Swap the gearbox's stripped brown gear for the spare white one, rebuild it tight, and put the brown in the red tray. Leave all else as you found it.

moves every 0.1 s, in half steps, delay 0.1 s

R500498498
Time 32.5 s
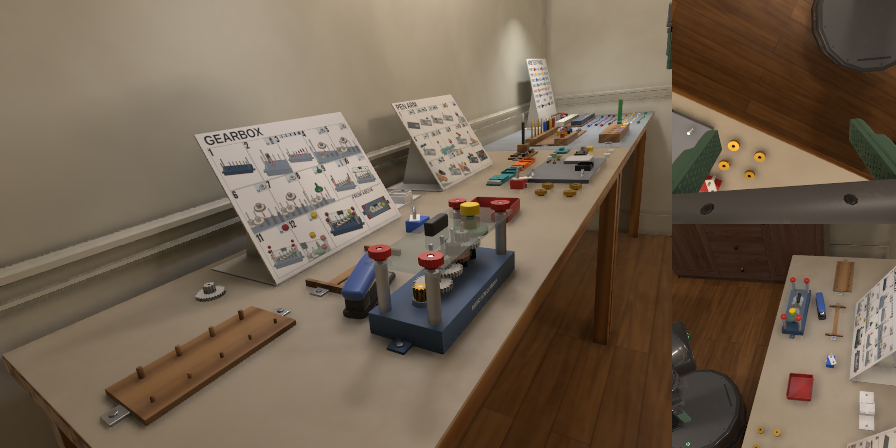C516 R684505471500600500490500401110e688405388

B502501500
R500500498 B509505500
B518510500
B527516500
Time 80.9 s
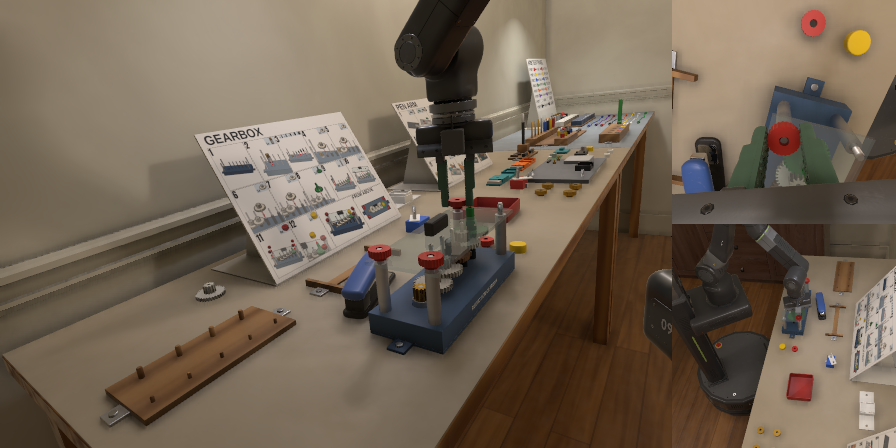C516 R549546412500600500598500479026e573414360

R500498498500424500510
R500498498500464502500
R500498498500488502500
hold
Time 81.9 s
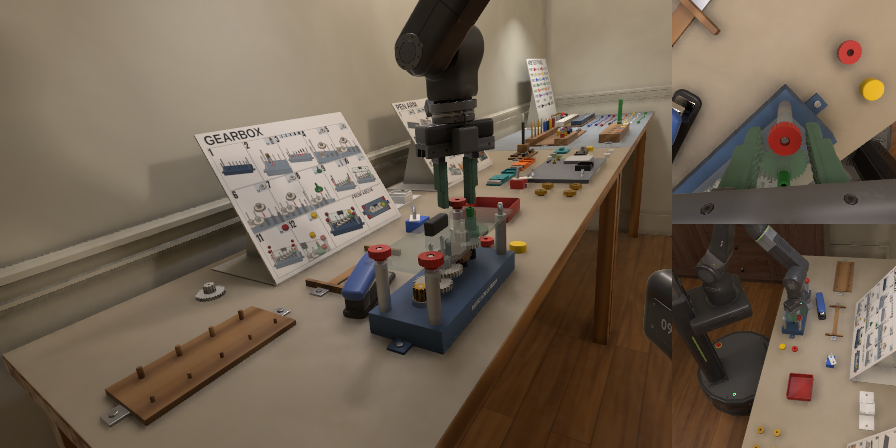C516 R548546412500600500599500513036e573414360

R502498498500620500500
R500498498500620500500
R500500498500620500500
R500498498500620500500
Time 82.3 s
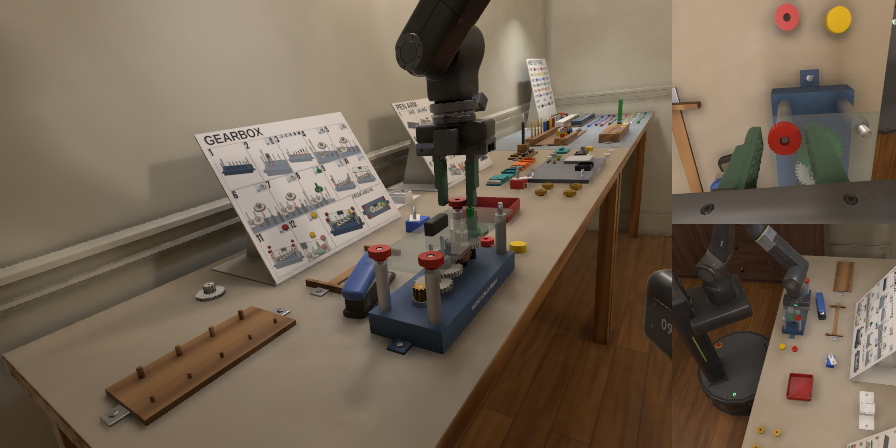C516 R549546412500600500573501432036e574414360

R502498498500620500500
R502498498500620500500
R502500498500620500500
R500500498500620500500
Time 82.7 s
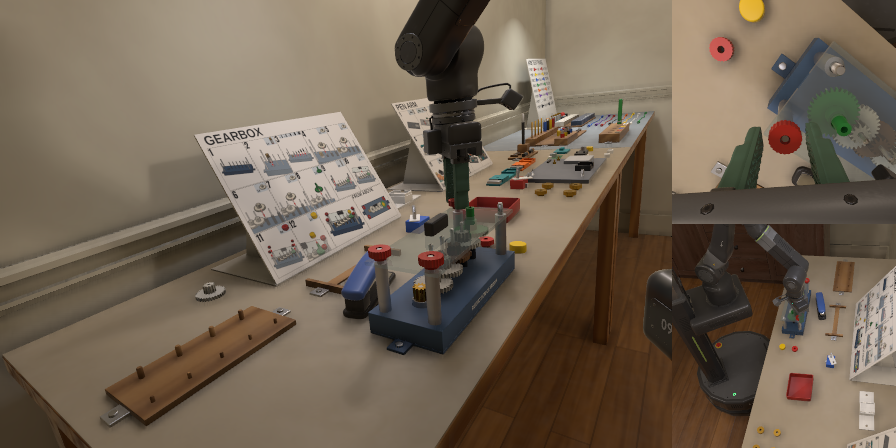C516 R549546412500600501493501400036e573414360

R500498498500618500500
R502498498500618500500
R502498498500620502500
R502498498500620502500
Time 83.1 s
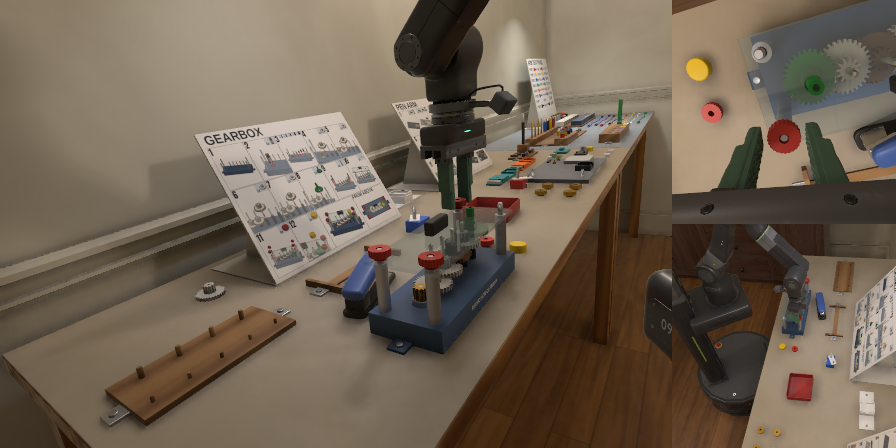C516 R549546412500600500418501442036e573414360

R500498498500620500500
R500500498500620500500
R500500498500620500500
R502498498500620500500
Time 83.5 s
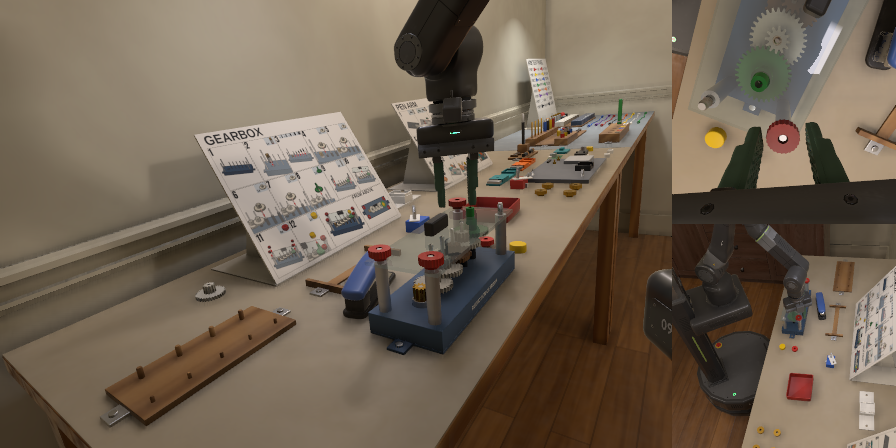C516 R548546412500600500404500527036e573414360

R502498498500620500500
R502498498500620502500
R500498498500620502500
R500498498500620500500
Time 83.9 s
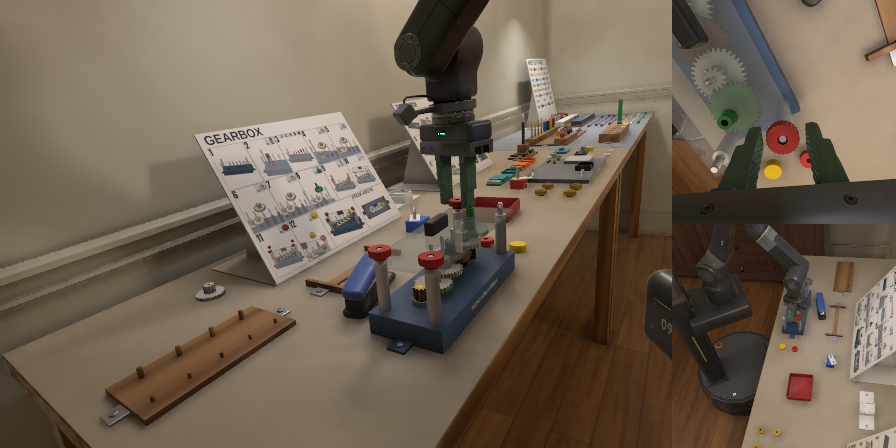C516 R549546412500600500461500592036e573414360

R500500498500612500480
R502500498500576500500
R502498498500536500500
R502498498502512500500
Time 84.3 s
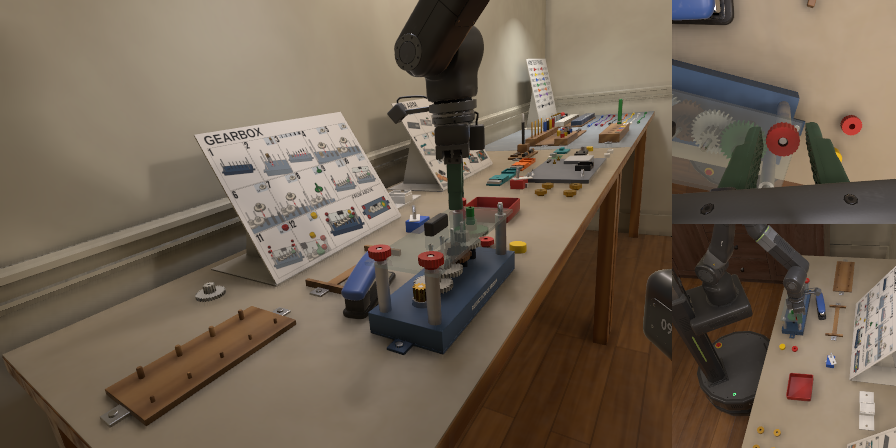C516 R549546412500600500535500594036e573414360

hold
hold
hold
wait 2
R502498498500450500500
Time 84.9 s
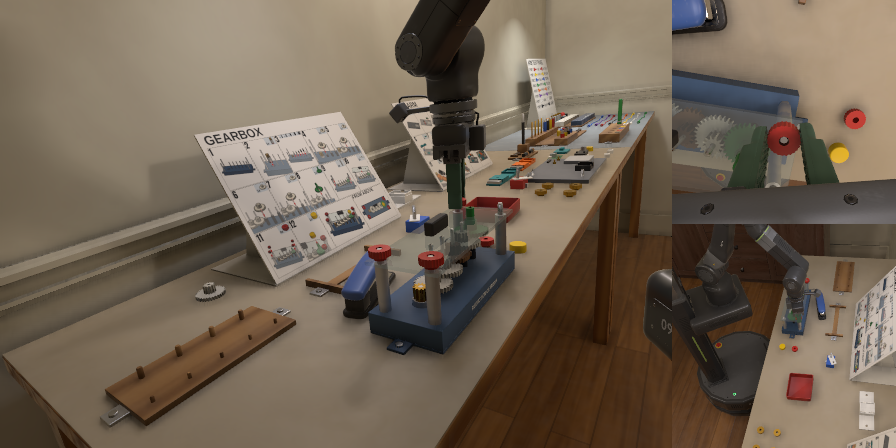C516 R549546412499600500540500592026e574414360

R502498500502400498500
R502498500502382500500
R502498500502380500500
R502498500502380500500
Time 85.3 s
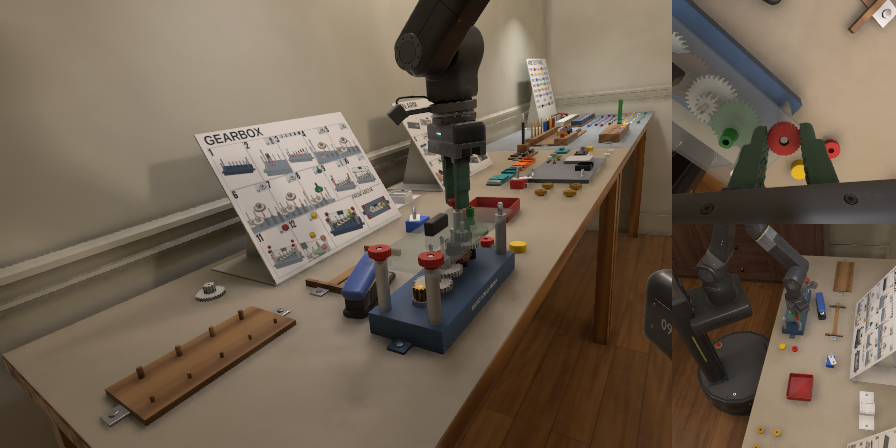C516 R549546411500600500473500596026e573414360

R502498500502380500500
R500498500502378500500
R500498500502378500500
R500498500502380500500
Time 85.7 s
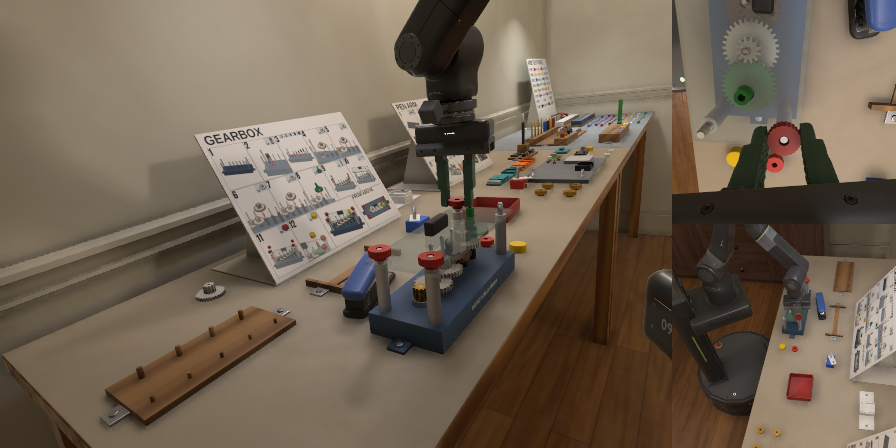C516 R549546411500600500408500539026e573414360

R500498500502380500500
R500498500500380500500
R500498500500378500500
R500498500500378500500
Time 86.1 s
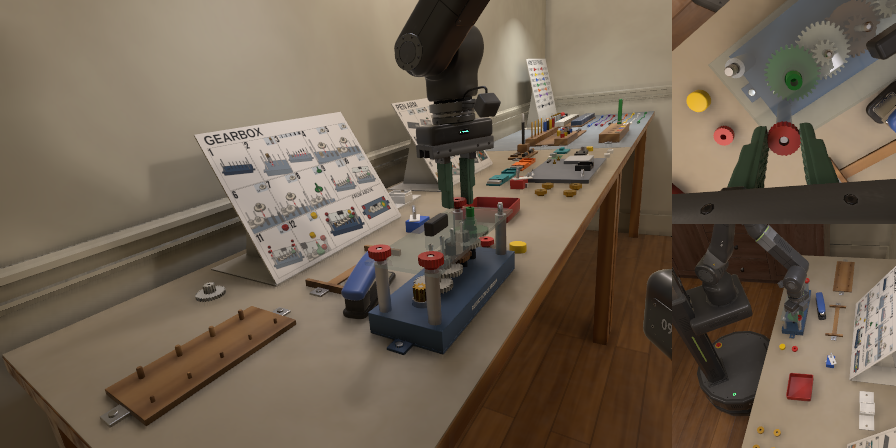C516 R549546411500600500411500454026e573414360

R500498500500380502500
R500498500500380502500
R500498500500380502500
R500498500500380500500
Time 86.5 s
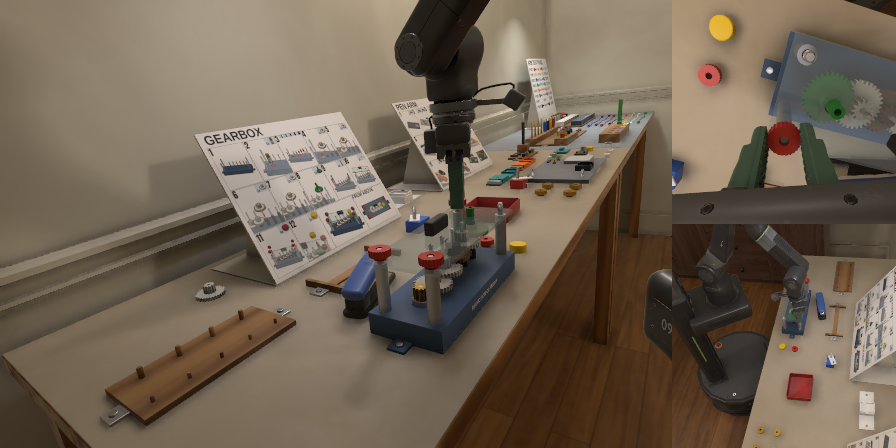C516 R549546411500600500481500402026e573414360

R500498500500380500500
R500498500500380500500
R500498498500380500500
R500498498500380500500
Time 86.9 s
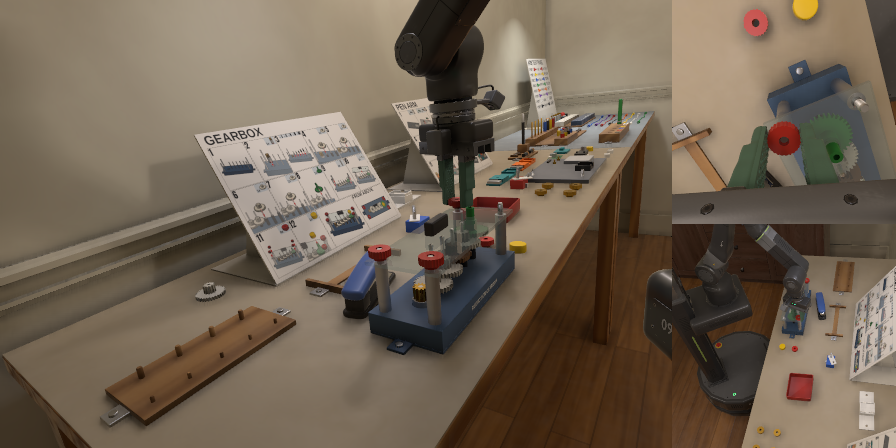C516 R549546412500600500564500423026e573414360

R500498498500380500500
R500498498500380500500
R500498498500386500515
R500498498500422500510
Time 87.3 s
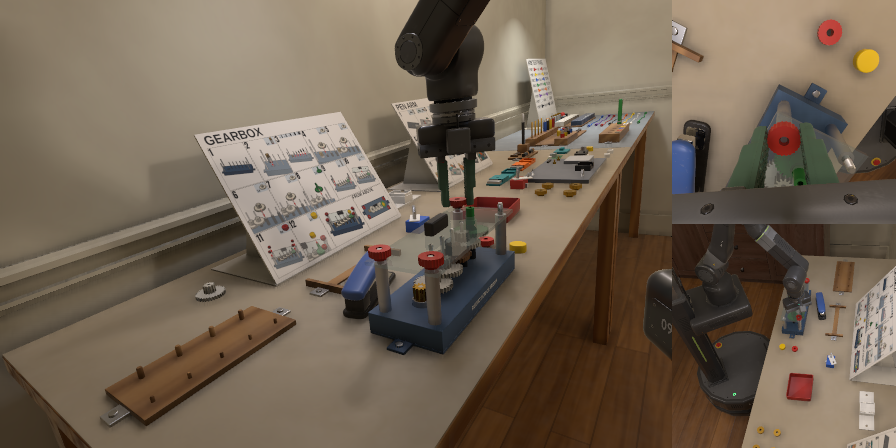C516 R549545412500600500600500501026e574414359

R500498498500464500500
R500498498500488500500
hold
hold
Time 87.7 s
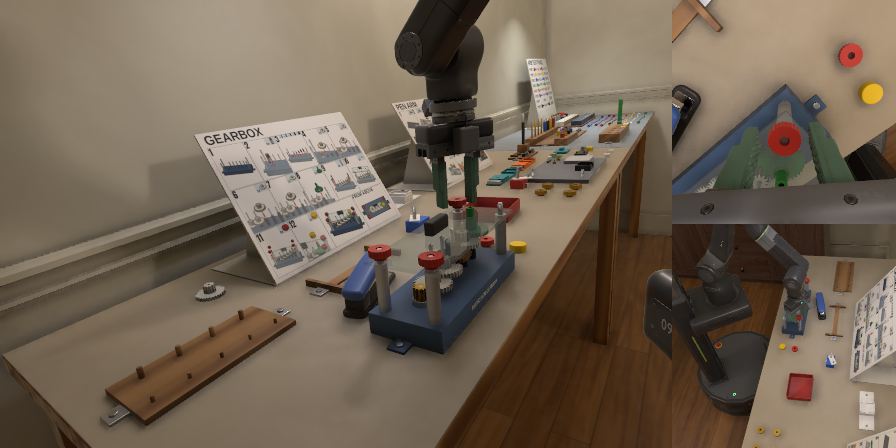C516 R548545412500600500596500527036e574414359

hold
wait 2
R502498498500550500500
R502498498500600500500
R502498498500618500500
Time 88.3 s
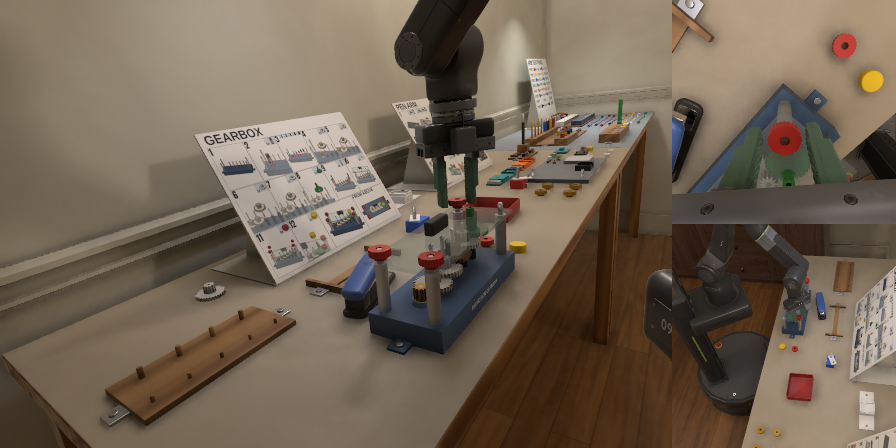C516 R549545412500600500600500503036e574414359

R500498498500620500500
R500500498500620500500
R502500498500620500500
R502498498500620500500
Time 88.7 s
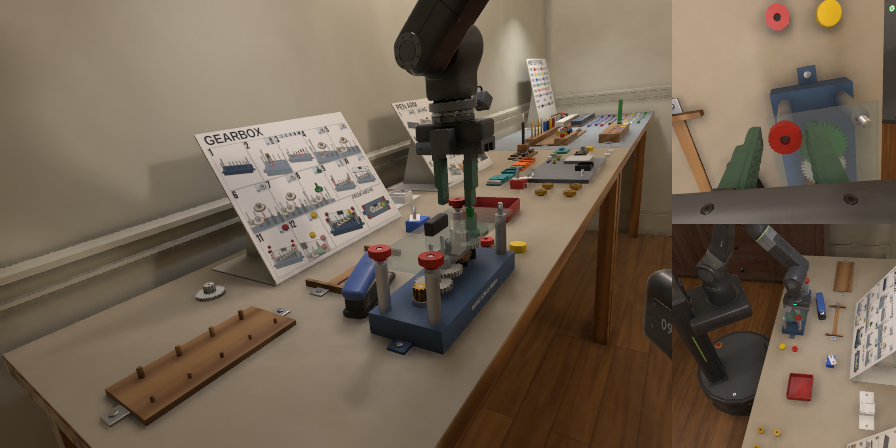C516 R548545412500600500565500424036e574414360

R502498498500620500500
R500498498500620500500
R500500498500620500500
R500498498500620500500
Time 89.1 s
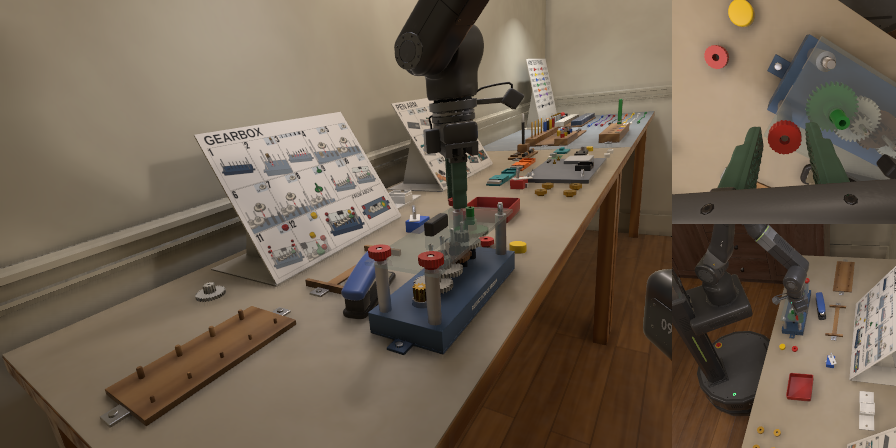C516 R549545412500600500482500402036e574414360

R502498498500620500500
R502498498500618500500
R502500498500618500500
R500500498500620500500
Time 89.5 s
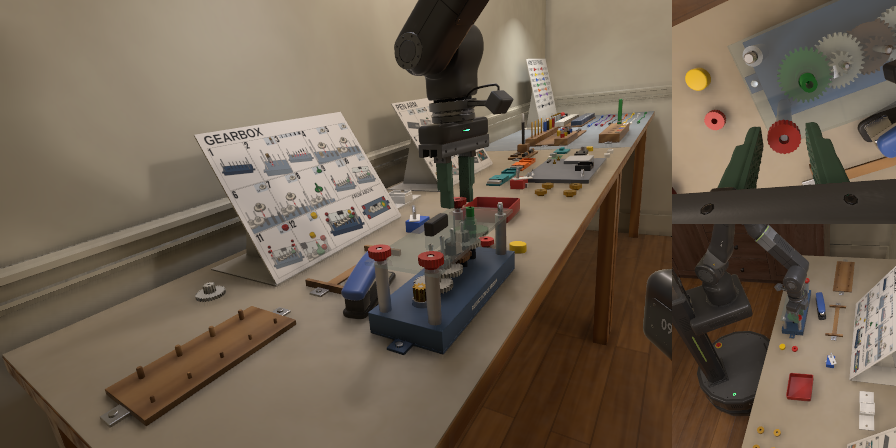C516 R549545412500600500412500452036e574414360

R500498498500620500500
R500498498500620500500
R502498498502620500500
R502498498502620500500
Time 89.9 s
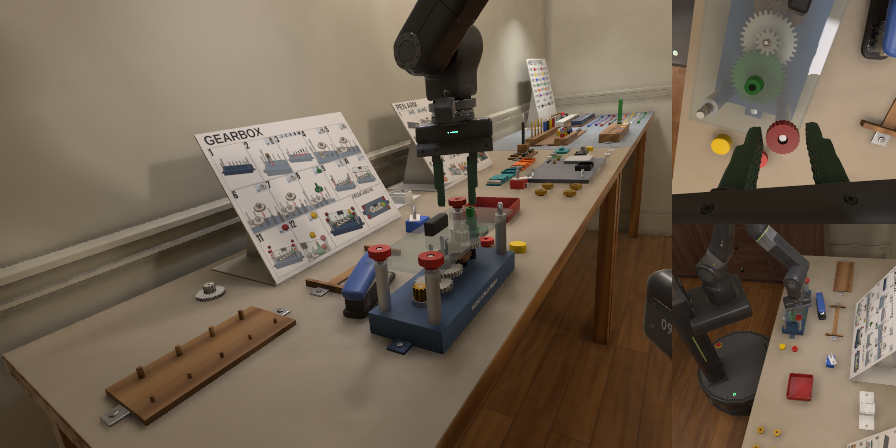C516 R548545412500600500407500538036e573414360

R502498498500620502500
R500500498500620502500
R500500498500620500500
R500498498500620500500
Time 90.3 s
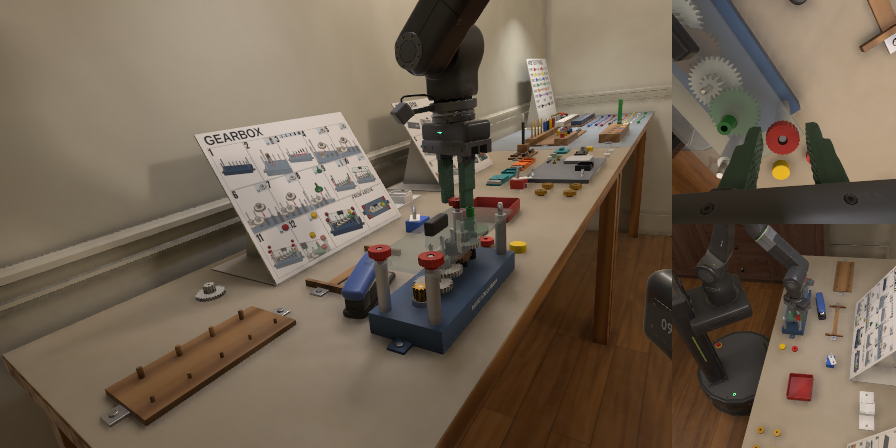C516 R548545412500600500471500596036e574414360

R502498498500612500480
R502498498500576500500
R502500498500536500500
hold
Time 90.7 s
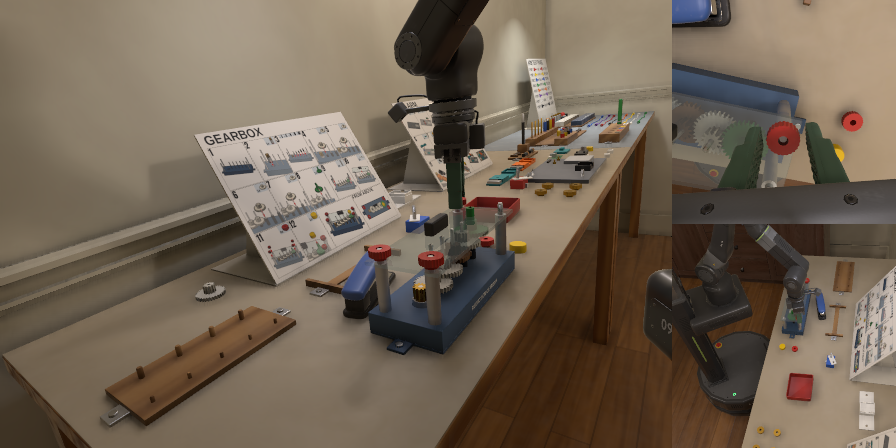C516 R549545412500600500537500593034e574414360

R502498498502502500500
hold
R502498498500500500500
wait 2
R502498498500450500500
R502498498500402500500
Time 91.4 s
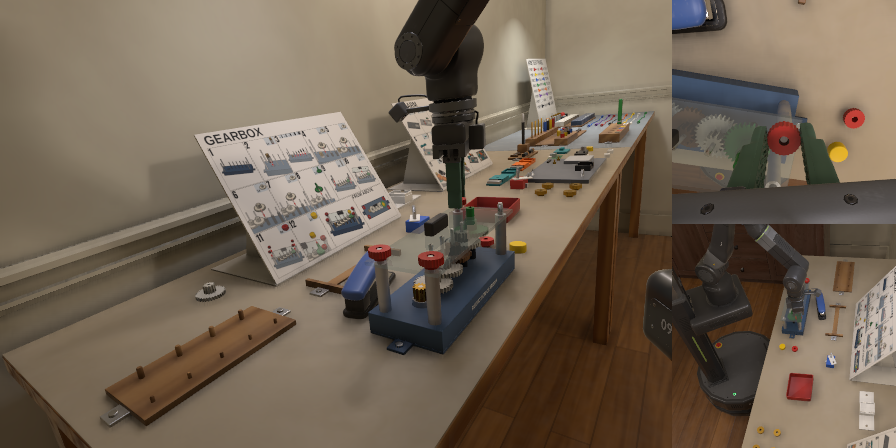C516 R549545412500600500540500592026e574414359

R502498500500382500500
R502498500500380500500
R502498500500380500500
R502498500500380500500
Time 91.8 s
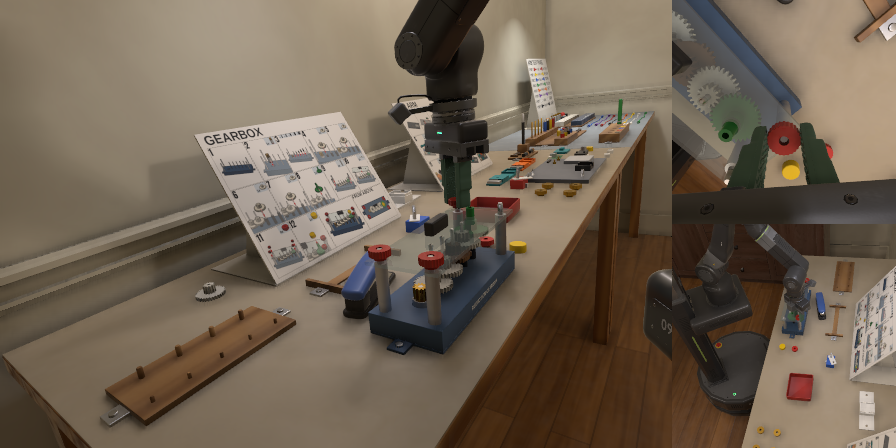C516 R548545411500600500462500592026e574414359

R500498500500380500500
R500498500500380500500
R500498500500380500500
R500498500502380500500
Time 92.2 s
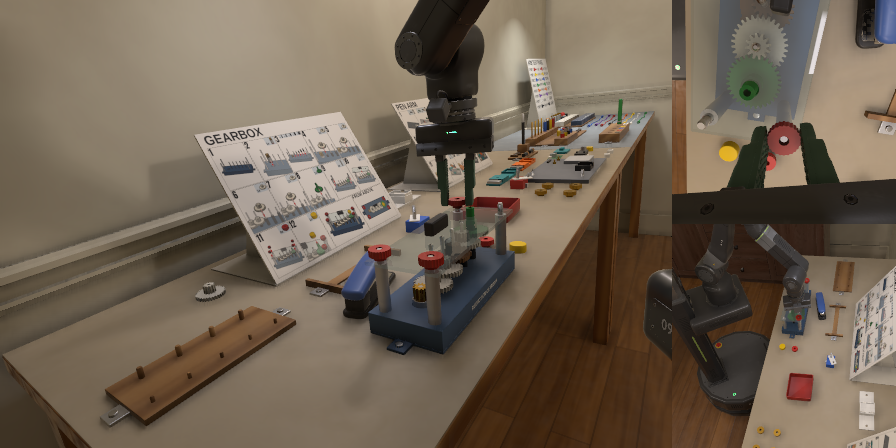C516 R549545411500600500404500529026e574414359

R500498500502380500500
R500498500500380500500
R500498500500380500500
R500498500502380500500
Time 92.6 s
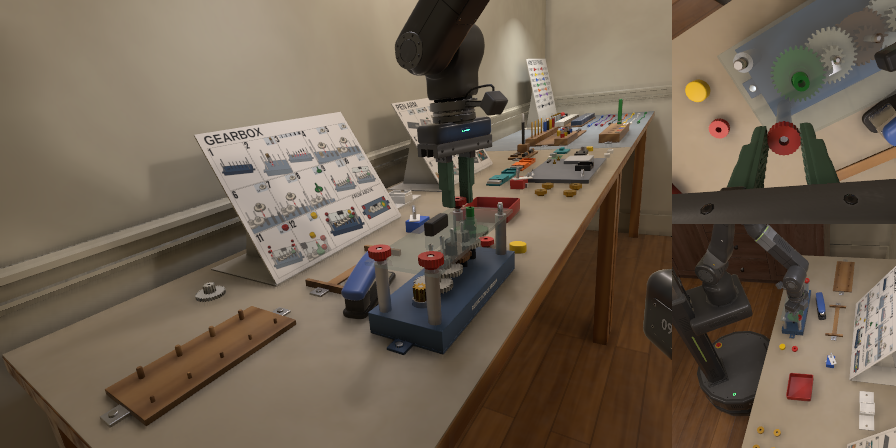C516 R549545411500600500417500444026e574414359

R500498500502380500500
R500498500500380500500
R500498500500380500500
R500498500502380500500
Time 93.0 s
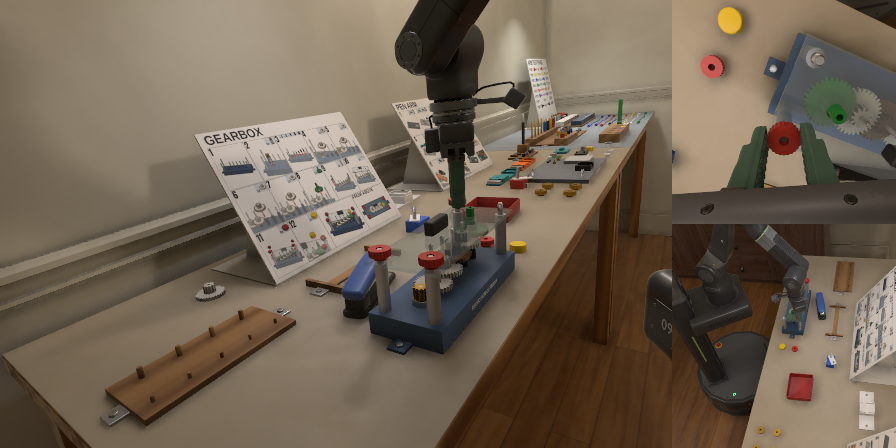C516 R549545411500600500492500400026e574414360

R500498500500380500500
R500498498500380500500
R500498498500380502500
R500498498500380502500
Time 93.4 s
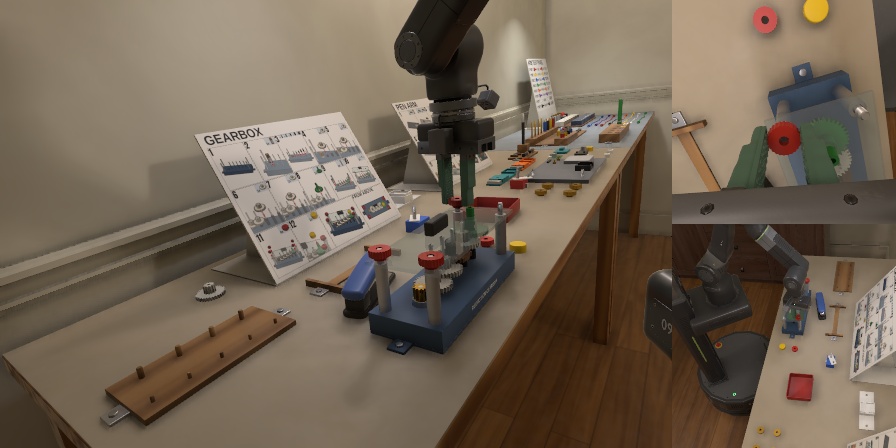C516 R549545412500600500572500431026e574414359

R500498498500380500500
R500498498500388500515
R500498498500424502509
R500498498500464502500
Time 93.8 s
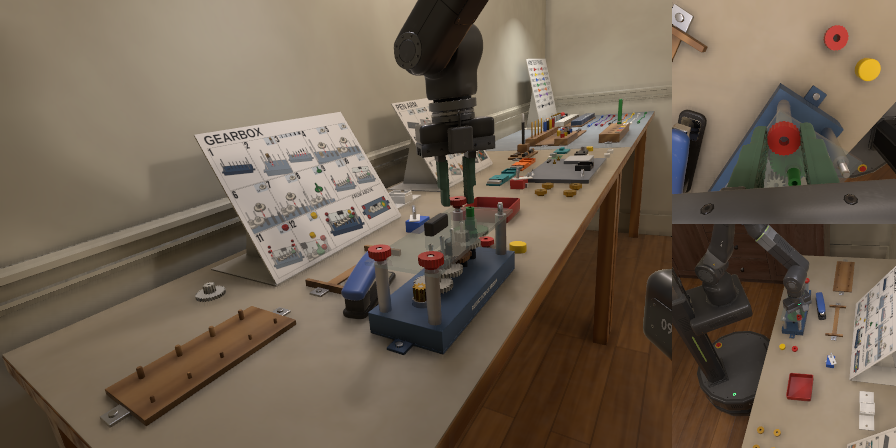C516 R549545412500600500599500510026e574414359

R500498498500488500500
hold
hold
hold
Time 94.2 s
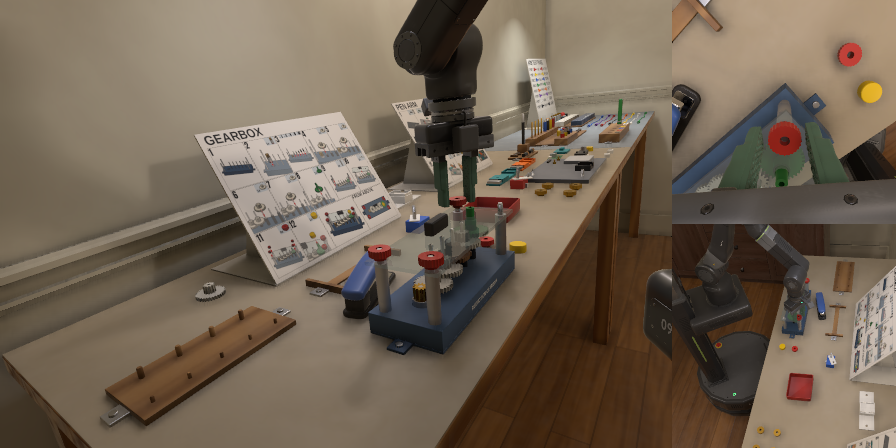C516 R548545412500600500596500527035e574414359

hold
R502500498500550500500
R502498498500598500500
R502498498502618500500
R500498498502620500500
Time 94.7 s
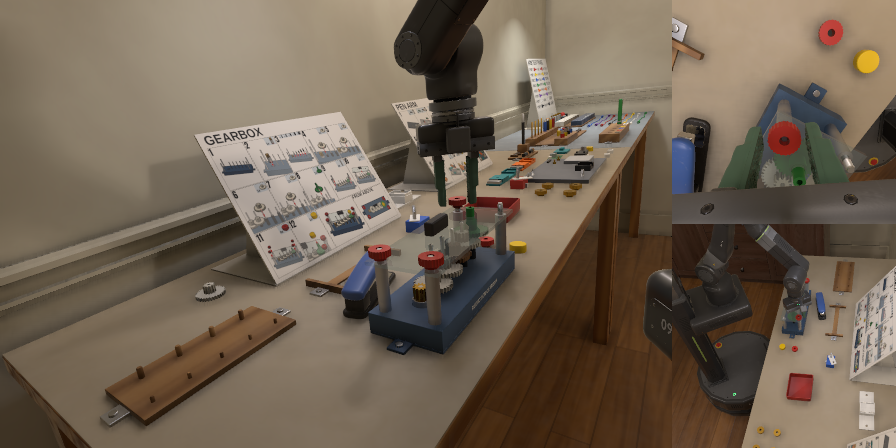C516 R549545412500600500598500481035e574414360

R500500498500620500500
R500500498500620500500
R502498498500620500500
R502498498500620500500
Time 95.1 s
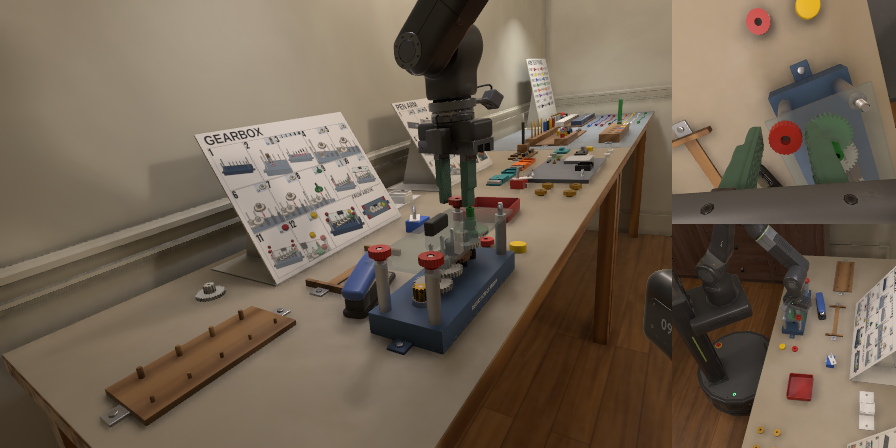C516 R548545412500600500547500412035e574414359

R502498498500620500500
R500500498500620500500
R500498498500618500500
R502498498500618500500
